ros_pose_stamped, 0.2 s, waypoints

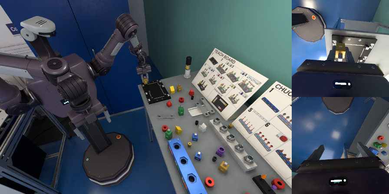R 443 4 258, 0 0 -100, 0 100 0, 110. L 108 526 62, 12 -6 -99, 44 90 0, 28. Base. Camera 873 -18 707, -62 43 -66, 64 76 -11
right_pose: {position: {x: 0.4433, y: 0.0043, z: 0.2580}, orientation: {x: 0.000, y: -1.000, z: 0.001, w: 0.001}}
right_gripper: {position: 0.1100}
left_pose: {position: {x: 0.1075, y: 0.5262, z: 0.0620}, orientation: {x: 0.223, y: 0.972, z: -0.017, w: 0.067}}
left_gripper: {position: 0.0275}
base: {forward: 0.0000, left: 0.0000, turn_left: 0.000}

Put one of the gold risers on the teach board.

right_pose: {position: {x: 0.4433, y: 0.0038, z: 0.2580}, orientation: {x: 0.000, y: -1.000, z: 0.001, w: 0.000}}
left_pose: {position: {x: 0.1079, y: 0.5260, z: 0.0565}, orientation: {x: 0.223, y: 0.972, z: -0.016, w: 0.067}}
left_gripper: {position: 0.0000}
base: {forward: 0.0003, left: 0.0003, turn_left: 0.000}
